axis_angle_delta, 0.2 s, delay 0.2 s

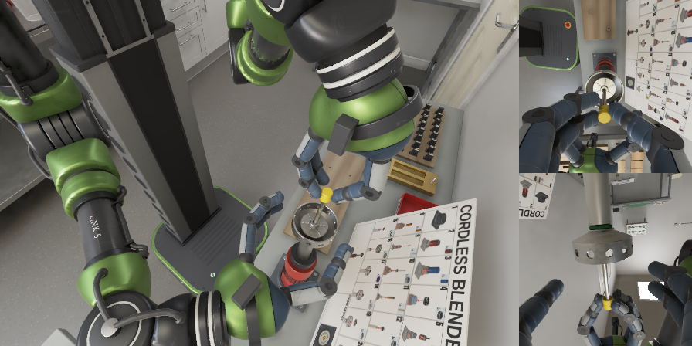R 475 -107 1115, 3 100 0, -100 3 0, 92, tips 0 -55 146, 12 54 147, -12 54 146. L 477 -69 1169, 0 0 -100, 100 2 0, 8, tips 0 12 147, 12 -15 146, -12 -12 147. Base. Camera 521 -265 1434, -38 47 -79, 78 63 0

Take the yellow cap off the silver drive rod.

right position: 0.2 2.5 0.1; rotation: -0.27 0.06 0.96 0.7; gripper: 9.2; thumb: 0.0 0.0 0.0; index: 0.0 0.0 0.0; middle: 0.0 0.0 0.0
left position: 0.0 0.0 0.0; gripper: 0.0; thumb: 0.0 -0.3 -0.1; index: 0.0 0.1 0.0; middle: 0.0 0.6 -0.2
base: 0.0 0.0 0.0
